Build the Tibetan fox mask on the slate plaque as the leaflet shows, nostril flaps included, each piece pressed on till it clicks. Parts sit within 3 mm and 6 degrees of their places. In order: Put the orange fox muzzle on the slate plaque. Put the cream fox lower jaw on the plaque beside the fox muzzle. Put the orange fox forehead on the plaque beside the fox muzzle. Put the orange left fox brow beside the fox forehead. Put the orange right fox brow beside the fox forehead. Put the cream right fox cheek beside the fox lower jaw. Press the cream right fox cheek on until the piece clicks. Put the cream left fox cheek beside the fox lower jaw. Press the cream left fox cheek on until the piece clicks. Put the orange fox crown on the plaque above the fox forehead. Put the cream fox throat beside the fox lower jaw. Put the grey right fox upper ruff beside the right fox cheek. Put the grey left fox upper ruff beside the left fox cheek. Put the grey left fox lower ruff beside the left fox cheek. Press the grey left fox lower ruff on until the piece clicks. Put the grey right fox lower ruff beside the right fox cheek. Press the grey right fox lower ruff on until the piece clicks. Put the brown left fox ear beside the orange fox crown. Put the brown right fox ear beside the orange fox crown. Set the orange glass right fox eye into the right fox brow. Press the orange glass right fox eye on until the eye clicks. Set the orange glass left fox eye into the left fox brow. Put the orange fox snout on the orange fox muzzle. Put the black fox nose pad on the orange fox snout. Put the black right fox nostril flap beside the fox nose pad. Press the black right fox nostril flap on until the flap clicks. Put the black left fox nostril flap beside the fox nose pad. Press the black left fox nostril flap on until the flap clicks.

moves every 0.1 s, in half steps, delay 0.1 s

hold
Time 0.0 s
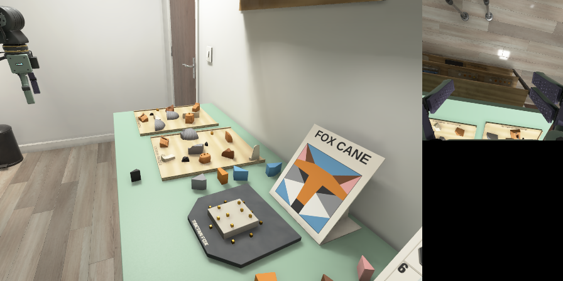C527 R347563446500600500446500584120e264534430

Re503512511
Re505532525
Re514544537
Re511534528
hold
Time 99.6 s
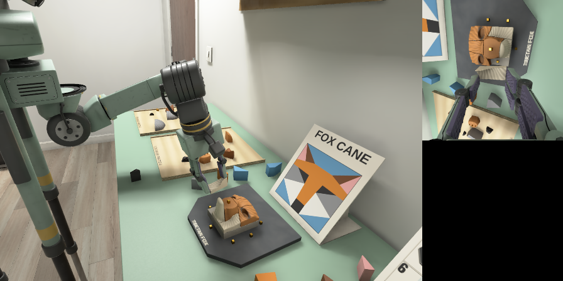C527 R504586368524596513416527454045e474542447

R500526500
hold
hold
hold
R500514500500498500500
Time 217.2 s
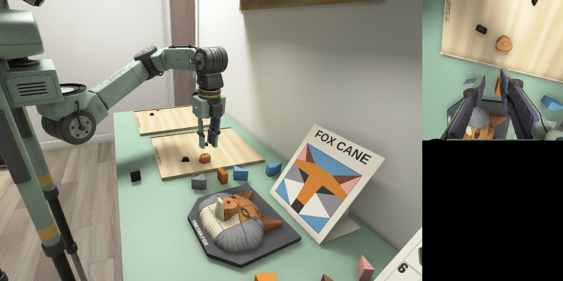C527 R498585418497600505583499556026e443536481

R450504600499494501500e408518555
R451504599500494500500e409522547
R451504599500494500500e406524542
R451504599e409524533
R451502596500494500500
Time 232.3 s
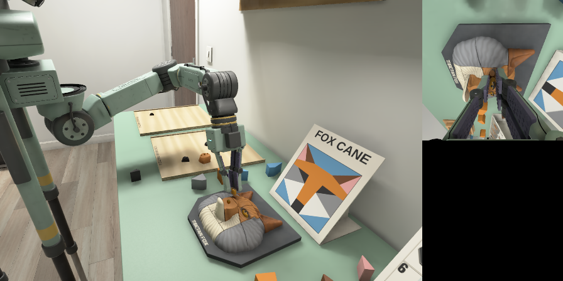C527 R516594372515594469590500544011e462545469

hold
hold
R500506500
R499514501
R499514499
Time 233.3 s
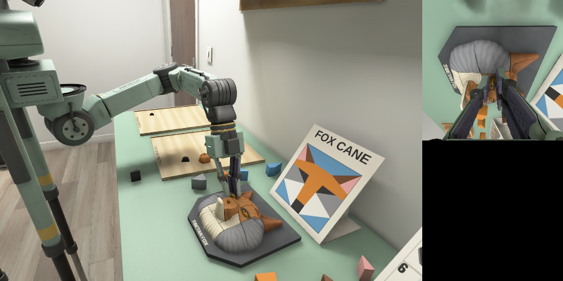C527 R516597372515594469590500544011e462548469

R500502500
hold
hold
R500500500500500500514
R500500500500500500506
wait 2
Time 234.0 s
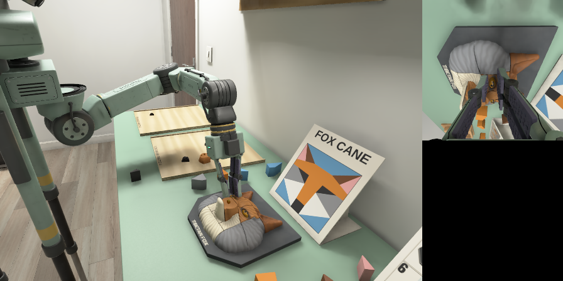C527 R516598372515594469590500544018e462548469

hold
hold
R500496500506500503500
R503492500511498506500
R507488499517498509500e517466461
R508488500523500511500e523464449
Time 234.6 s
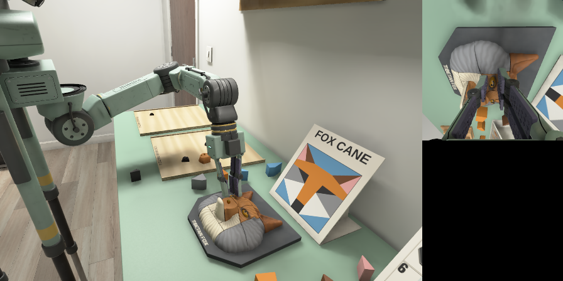C527 R516597372513595473590500544017e463546467

R513490501524500510500e530484448
R516496502521500510500e533508454
R514500503516500507500e524510465
R508504503508500503500
R504504504
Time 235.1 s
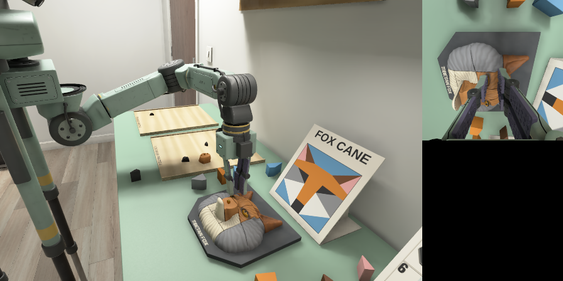C527 R519595373504600491590500544017e470543455

R501504501
R500504500
R501504499
R500504500
R500504500
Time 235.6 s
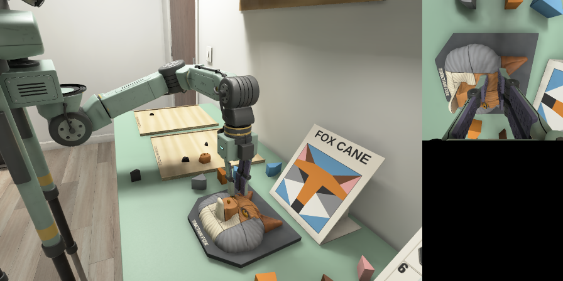C527 R520596373504600492590500544017e471544455

R500504500
R500504500
hold
hold
R500482500501500501500
R500460503
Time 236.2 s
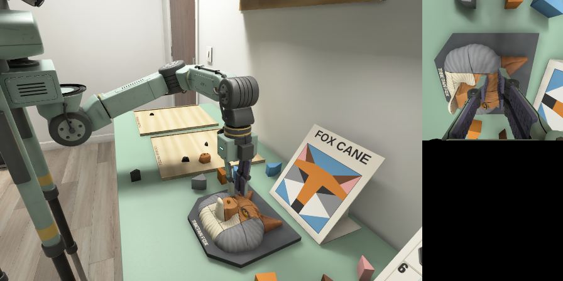C527 R520596373504600492590500544017e471544455

R496450513
R488454531500498500535e479474518
R478468558501496501500e467476538
R471480579504496501500
R467496592504496501500
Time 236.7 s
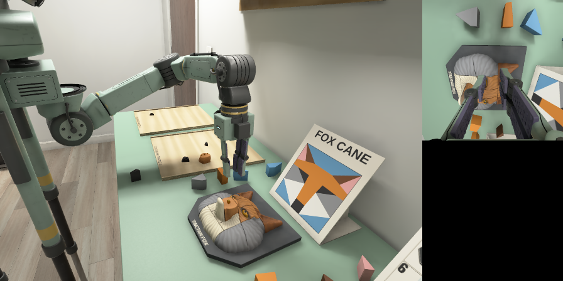C527 R516585384504600494589499546032e464538462

R464506595503496503500e444504569
R463510599504496504500e440506567
R463510596504496504500e439508563
R464510597504496504500e436510560
R464510597504496504500e432508556
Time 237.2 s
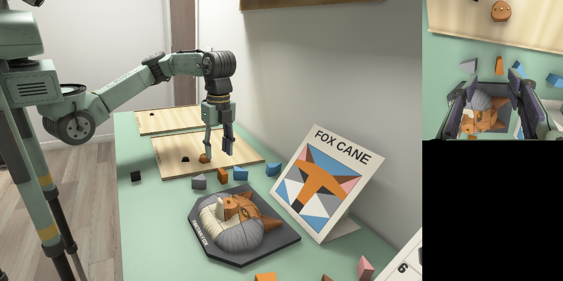C527 R506587410502600497587500550052e447541481

R465512596504496501500
R465518593504496501500
R471530576503496503500
R477540559503498503500e457520528
R487542532
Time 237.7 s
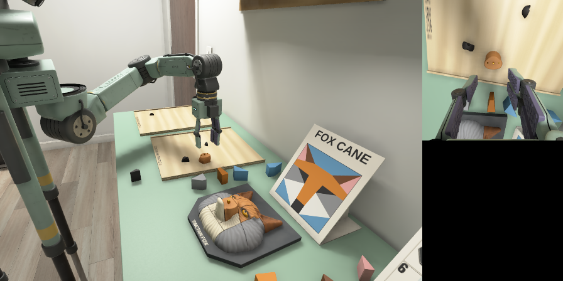C527 R498594432501600499585500552052e431546492

R496538513
R500524503
hold
hold
hold
R499518499501498501500
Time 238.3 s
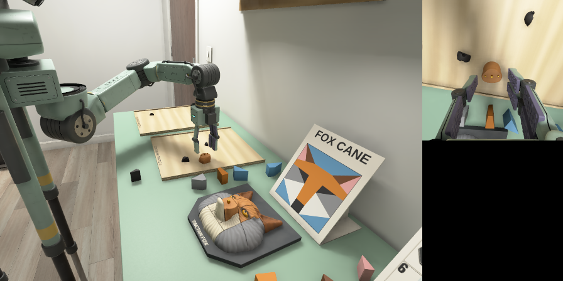C527 R497599434500600500585500552052e430549494

R499536499
R499546499
R500540500e499514504
R500526500
hold
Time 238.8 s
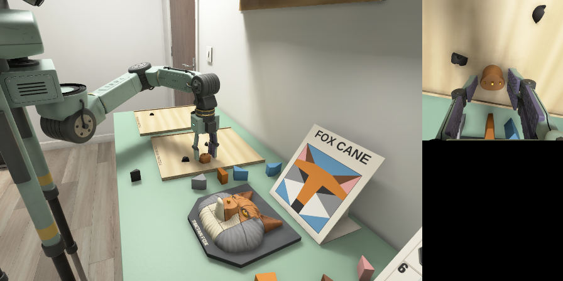C527 R497607433500600500585500553052e431552494

hold
R500500500500500500482
hold
hold
hold
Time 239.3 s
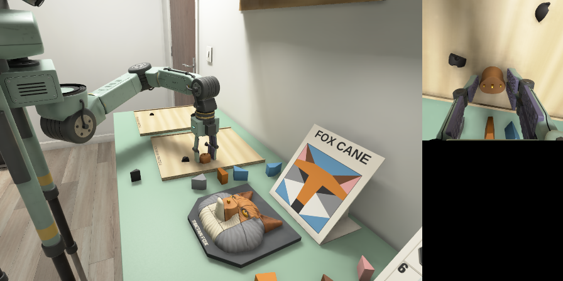C527 R497609434500600500585500553042e431552494

hold
hold
hold
R500500500500500500504
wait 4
R500476497500502500500
R501452493500504500500
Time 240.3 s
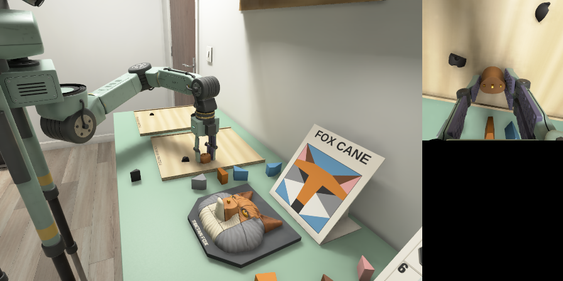C527 R497608434499600500585500553041e431552494

R506432475500516500500
R512426455500528500500e536468473
R515434438500540500500e548466464
R516452428500546500500e557478461
R519466414500556500500e570488451
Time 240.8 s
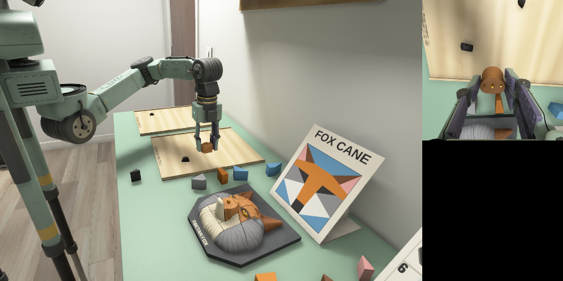C527 R499592425500600500593500536041e437545489

R523474404500562500500e578494443
R525478397500564500500e580498435
R525478397500566500500e577498430
R523480398500566500500e571498424
R523478398499566499500e566498421
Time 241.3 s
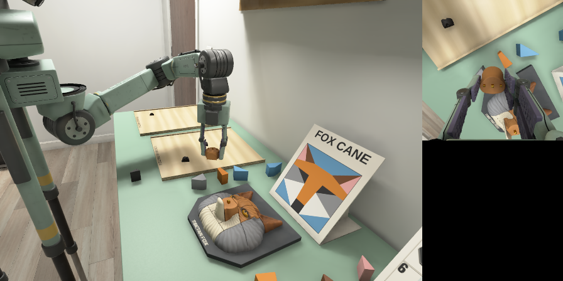C527 R505584397499600501597501474041e461543469

R522478400499564499500e559498420
R523478398499564499500e554498413
R523484401500562500500e547498411
R522490405500562500500e543504413
R519506422499550499500e533510431
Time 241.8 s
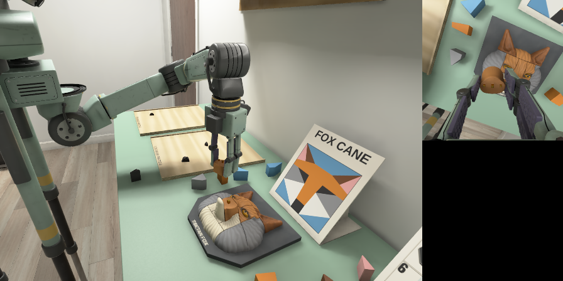C527 R511579373499600501570501428041e473543450

R515522441499538499500e523516452
R509534466499522499500e513520479
R503536486
R501522499499502499500
R499508501
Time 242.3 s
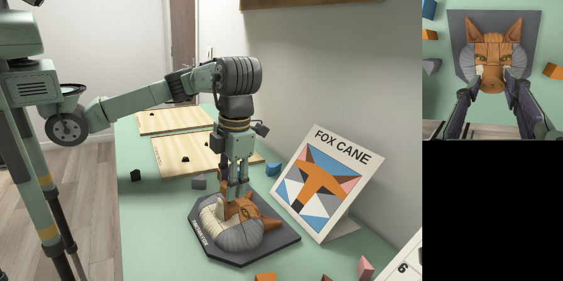C527 R514586359500600501545501411041e478547439

hold
hold
R503508500
R501514499
R500514497
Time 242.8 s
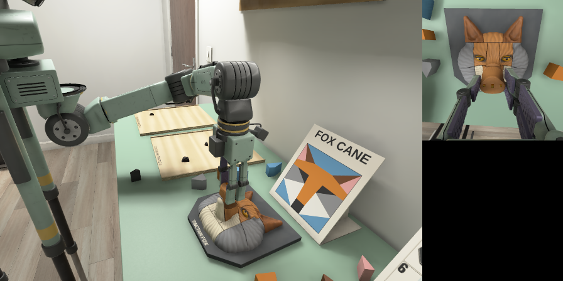C527 R514587359500600500545500411041e479548439

R499510499
R497506500
R499506501
R500504500
R500504500
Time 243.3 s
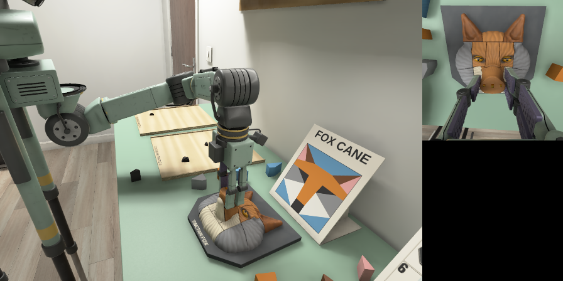C527 R514590359500600500545500411041e479549439

hold
R500502500
hold
hold
R500504500
R500508500
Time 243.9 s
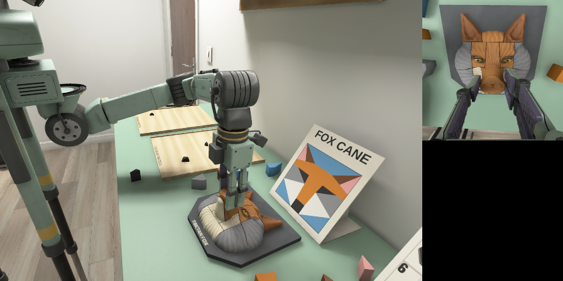C527 R514590359500600500545500411041e479550440

R500508500
R500506500
R500506500
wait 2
R500502500
R500500500499500501515
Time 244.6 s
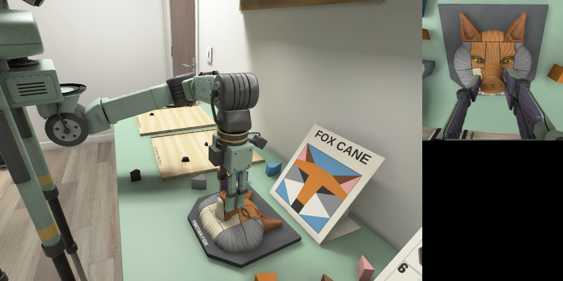C527 R514591359500600501545500411041e479550440

R500500500499500501507
hold
hold
R500496500
R500476500e497480494
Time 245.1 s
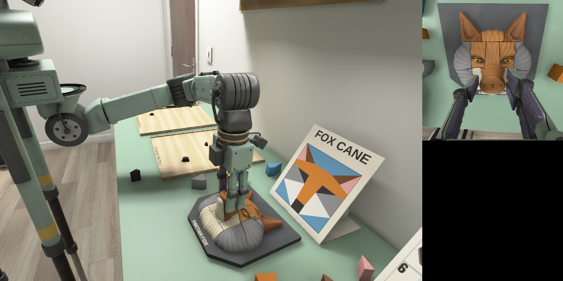C527 R514591359500600500545500411048e479551440

R499454501500498500500
R494442508501490499500
R491444520500478500478
R486454537500460500500e480470528
R477470551501444501500e471470545
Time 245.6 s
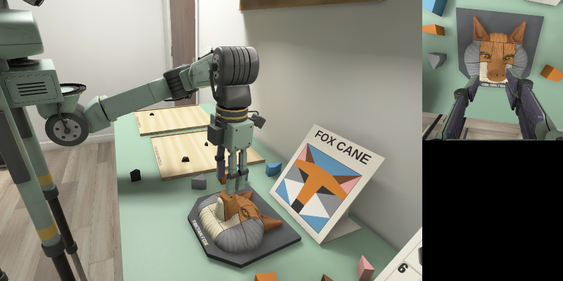C527 R512579362500600500555500417044e477544440

R471486559501434501500e469476554
R471496562500432500500e466484562
R471506562500430500500e461488563
R471514562501430501500e457486562
R470520563500430503500e454490562
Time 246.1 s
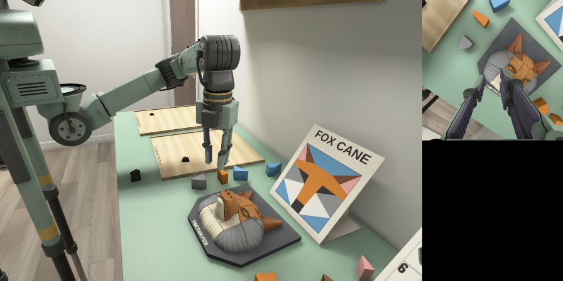C527 R505577378500600500593500463026e469539455

R471518565500432500500e453492561
R471518562500432500500e449490556
R470518563501430501500e444486555
R470518563500430503500e442486552
R471516562500432500500e450506549
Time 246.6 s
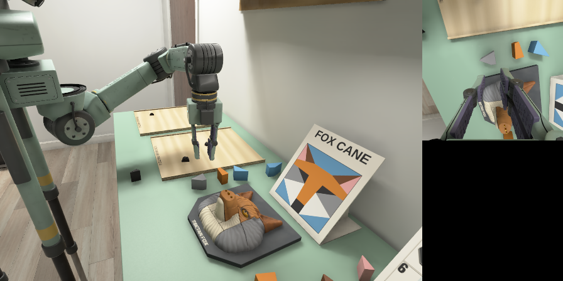C527 R496582396500600500595500532026e452535474

R470518563500430500500e453522552
R471518562500430500500
R471518562501432501500
R471518562501430501500
R471518562500430500500e438506536
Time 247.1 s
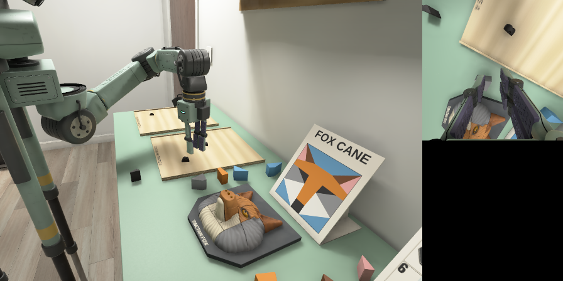C527 R489587411500600500561500579026e440537484

R471518562500432500500e442522538
R471522562499432501500e438516534
R471528562500432503500
R473536555501440501500
R478544547501450501500
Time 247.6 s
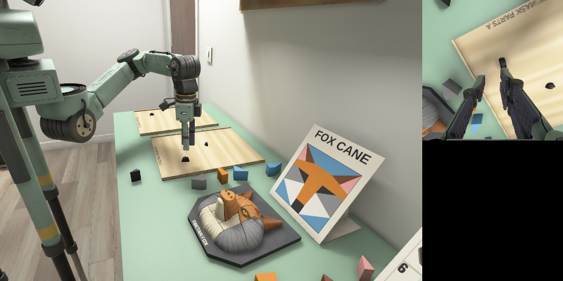C527 R481594429500600500497500600026e419540495

R488546528500470500500
R494540511500488500500
R499524501500496500500
hold
hold
